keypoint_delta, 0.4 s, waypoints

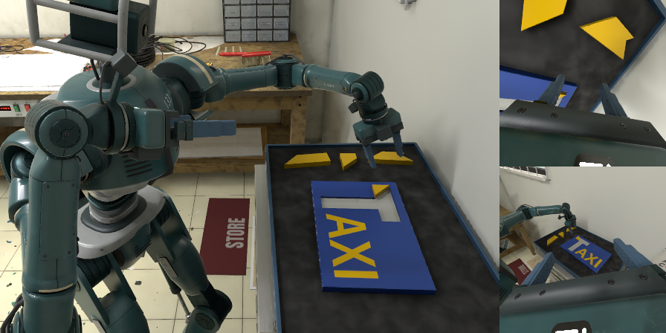R -73 310 581, 77 29 56, 63 -29 -72, 110. L 351 628 980, 35 94 -5, 92 -33 21, 66. Base. Camera 695, -1 55 83, 100 1 0

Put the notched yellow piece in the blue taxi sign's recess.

R500500500 L519500535479508554525492466 B500500500
